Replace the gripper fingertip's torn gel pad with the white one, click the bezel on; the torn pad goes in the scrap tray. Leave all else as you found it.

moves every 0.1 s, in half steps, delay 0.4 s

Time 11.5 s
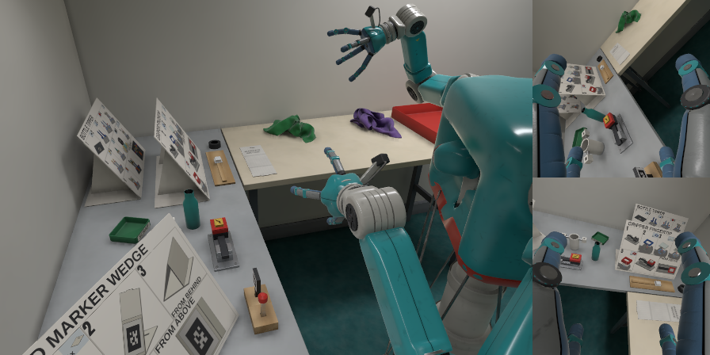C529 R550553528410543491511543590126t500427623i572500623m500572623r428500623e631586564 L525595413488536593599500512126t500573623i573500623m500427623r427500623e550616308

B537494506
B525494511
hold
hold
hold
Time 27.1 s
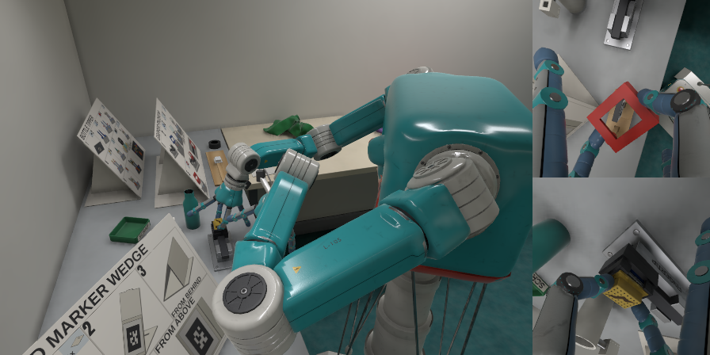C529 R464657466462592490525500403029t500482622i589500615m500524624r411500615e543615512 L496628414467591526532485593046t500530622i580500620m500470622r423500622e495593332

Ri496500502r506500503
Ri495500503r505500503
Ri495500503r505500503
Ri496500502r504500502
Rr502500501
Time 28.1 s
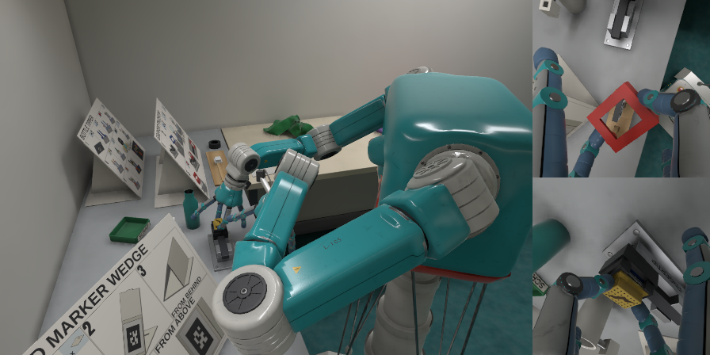C529 R464657466463592490525500403029t500482622i577500621m500524624r424500622e543615512 L496628414467591526532485593046t500530622i581500620m500470622r423500622e495593332

hold
hold
hold
hold
hold
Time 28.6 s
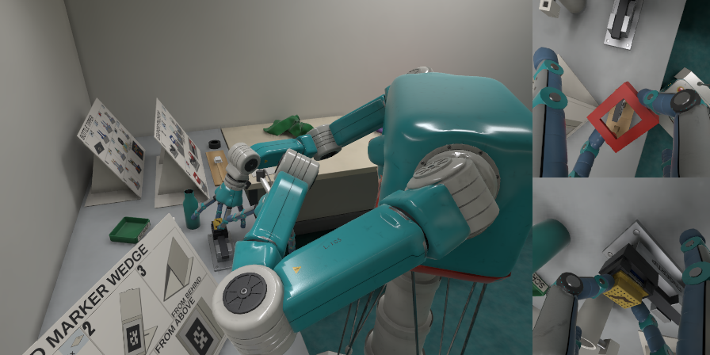C529 R464657466463592490525500403029t500482622i576500622m500524624r425500622e543615512 L496628414467591526532485593046t500530622i581500620m500470622r423500622e495593332

hold
hold
hold
hold
hold
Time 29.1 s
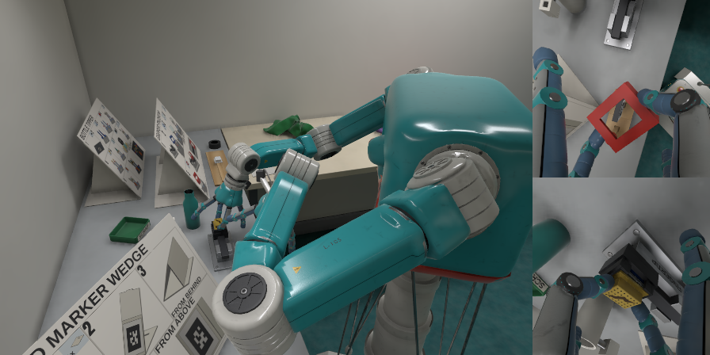C529 R464657466463592490525500403029t500482622i576500622m500524624r425500622e543615512 L496628414467591526532485593046t500530622i581500620m500470622r423500622e495593332

hold
hold
hold
hold
hold
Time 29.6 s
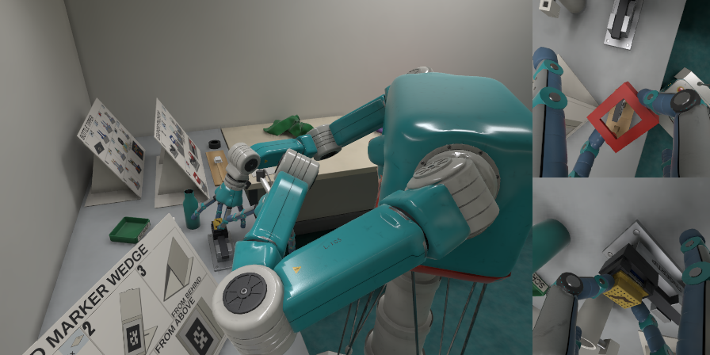C529 R464657466463592490525500403029t500482622i576500622m500524624r425500622e543615512 L496628414467591526532485593046t500530622i581500620m500470622r423500622e495593332

hold
hold
hold
hold
hold
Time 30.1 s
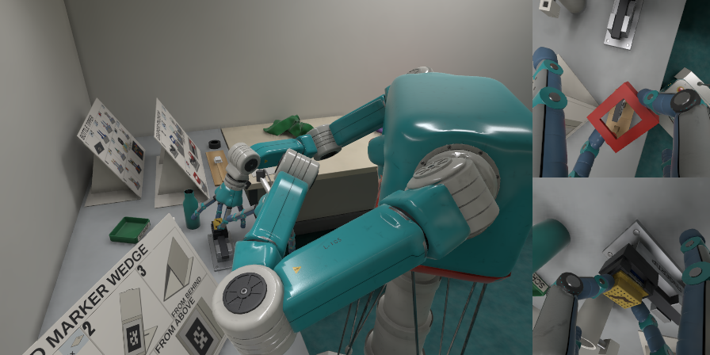C529 R464657466463592490525500403029t500482622i576500622m500524624r425500622e543615512 L496628414467591526532485593046t500530622i581500620m500470622r423500622e495593332

hold
hold
hold
hold
hold
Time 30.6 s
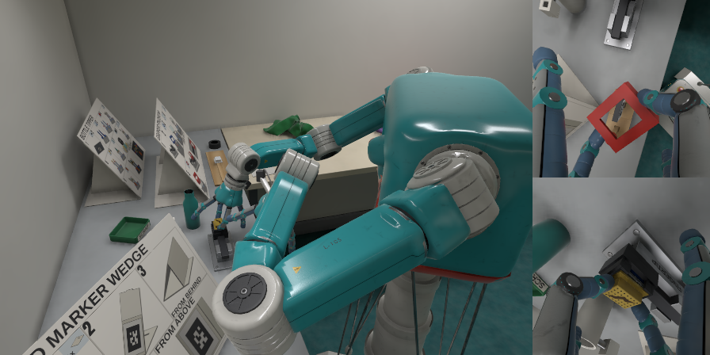C529 R464657466463592490525500403029t500482622i576500622m500524624r425500622e543615512 L496628414467591526532485593046t500530622i581500620m500470622r423500622e495593332

hold
hold
R503490500
R501478501
R501462504t500511495m500479490
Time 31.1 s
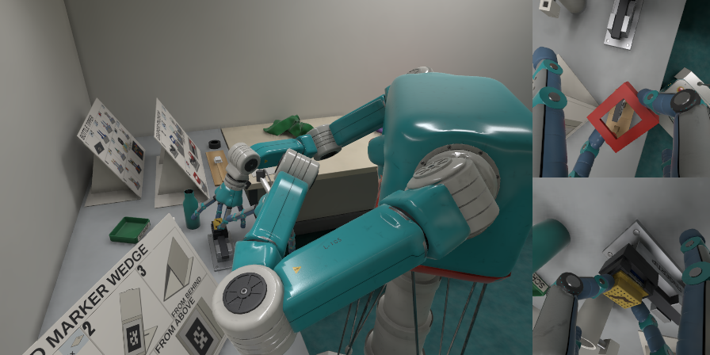C529 R464657466463592490525500403029t500482622i576500622m500524624r425500622e543615512 L496628414467591526532485593046t500530622i581500620m500470622r423500622e495593332

R502448507501498501500t500512495m500482492
R502438524504496501500
R502432544507494498500t500512494
R501428559510492498500
R501426565511490500500
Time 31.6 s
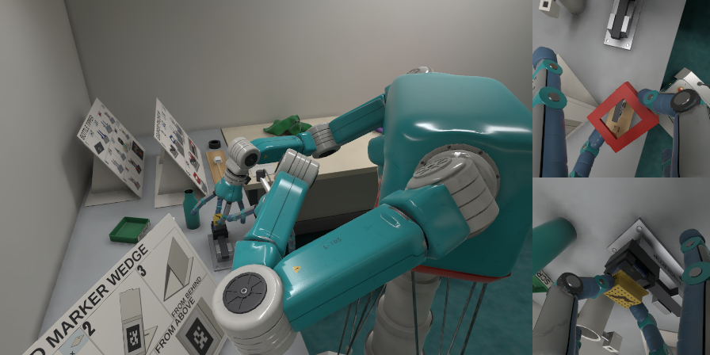C529 R464651467462592491526501403026t500482622i576500622m500521623r425500622e542613513 L496628414467591526532485593046t500530622i581500620m500470622r423500622e495593332

R503432569511488500500
R504444573511488500500
R504462571511490500500
R504478559510492501500
R504490542507494501500
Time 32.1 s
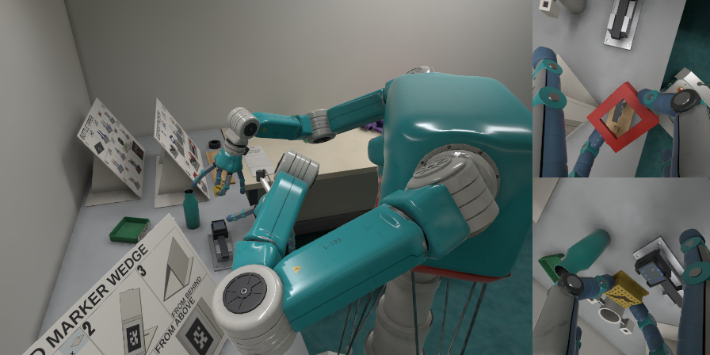C529 R464633482463593496534510406026t500482622i576500622m500522623r425500622e541604524 L496628414467591526532485593046t500530622i581500620m500470622r423500622e495593332

R503496528506496500500
hold
R503496503501500501500
hold
hold
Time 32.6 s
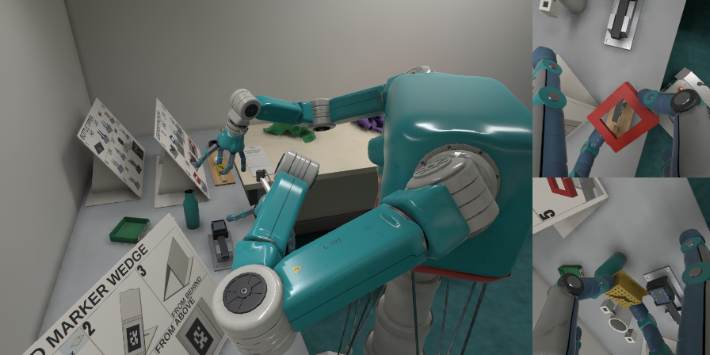C529 R465628497463593501540517410026t500482622i576500622m500522623r425500622e543600533 L496628414467591526532485593046t500530622i582500620m500470622r423500622e495593332

R500498500 B500500501
B503500508
B509500521
R500498497 B515501538
L497498497 B520502551
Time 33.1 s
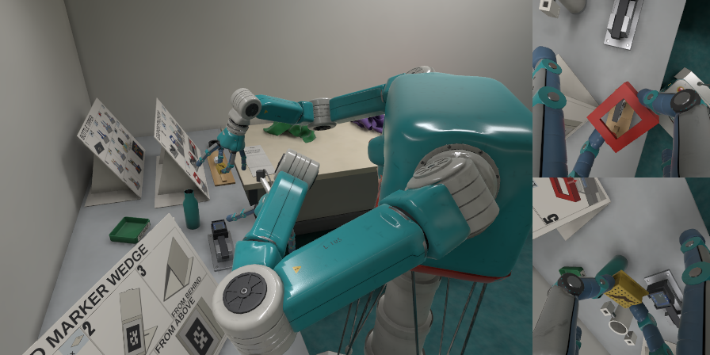C529 R465628497462592501540518410026t500482622i576500622m500522623r425500622e543600533 L496628414467591526532485593046t500530622i582500620m500470622r423500622e495593332

R499498496500498500500 B525503559
B528505563
R499498499 B530507561
L501498499 B530510555
B528512546
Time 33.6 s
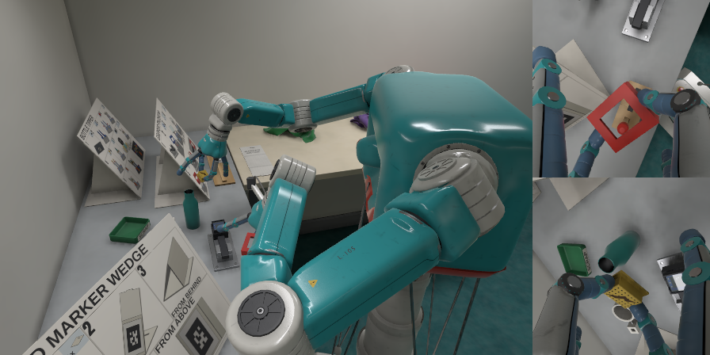C529 R447628478462592495554518418026t500482622i576500622m500522623r425500622e518600527 L491628402463591520517485597046t500530622i582500619m500470622r423500622e503593321

Rt500513493m500483492 B525514539
B520516528
R501498501 L501498501499500501500 B513518515
R503496506 B506519499
R506494506
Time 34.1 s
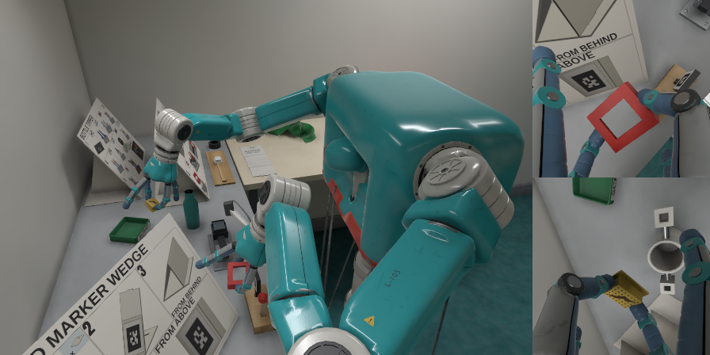C529 R421628442465592485575518436026t500482622i576500622m500522623r425500622e478600508 L485628380459591510490485598046t500530622i582500619m500470622r423500622e519593305

hold
hold
hold
hold
hold
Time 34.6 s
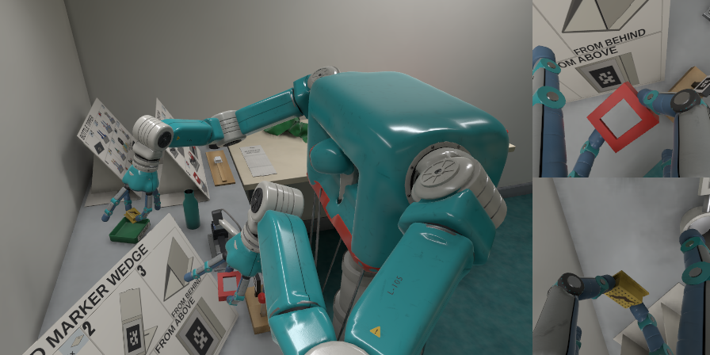C529 R417628438465592484576518438026t500483622i576500622m500522623r425500622e471600506 L482628378459591508487485598046t500530622i582500619m500470622r423500622e517593304

R497496509503498500500 B500500500
R490496521506496500500
R477498539510490501500
R469500559514486500500
R460506576520482500500
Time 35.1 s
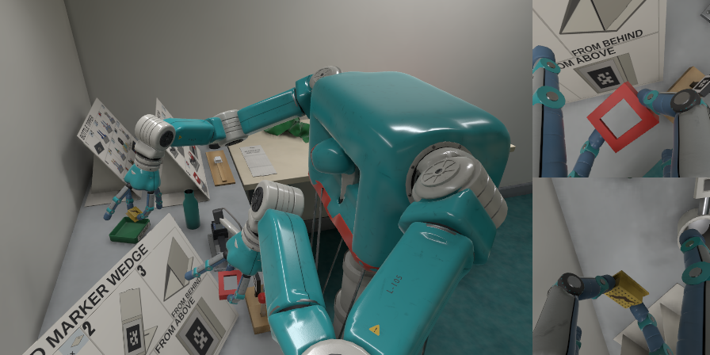C529 R416628439466593484577518438026t500483622i576500622m500522623r425500622e471599506 L482628378459591508487485598046t500530622i582500619m500470622r423500622e517593304

R453518586521482498500
R452534584523482497500
R456548580521482495500
R463562573518486495500
R470572566517488494500
